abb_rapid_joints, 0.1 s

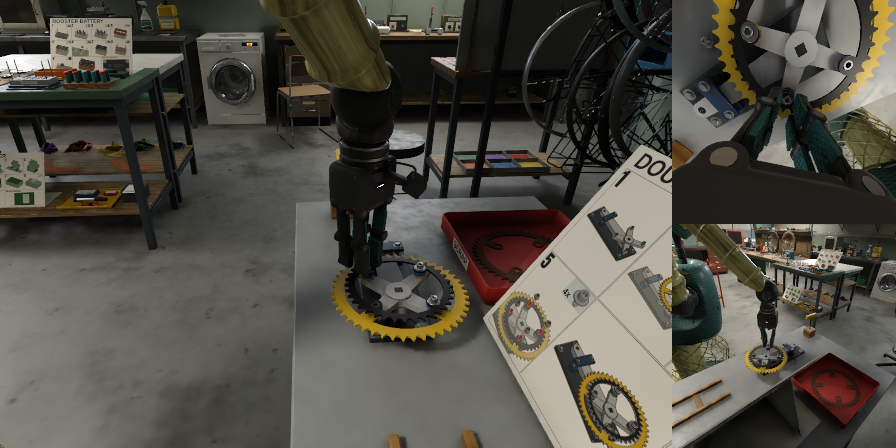R joints 170 22 -17 122 -25 -44 -83, 547 -460 966, 0 0 -100, -99 17 0, 17. Torso joints 507. Base. Camera 75 -714 1312, 74 47 -48, 53 -85 0
MoveAbsJ [169.6,21.7,-17.3,121.8,-25.1,-44.0,-83.5], vmax, fine, tool0;
g_MoveTo 17.3;
Set_torso [506.9];
Set_base [0.0,0.0,0.0];

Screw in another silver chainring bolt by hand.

MoveAbsJ [169.7,20.5,-18.3,122.3,-23.3,-43.3,-105.8], vmax, fine, tool0;
Set_base [-0.2,0.1,0.0];
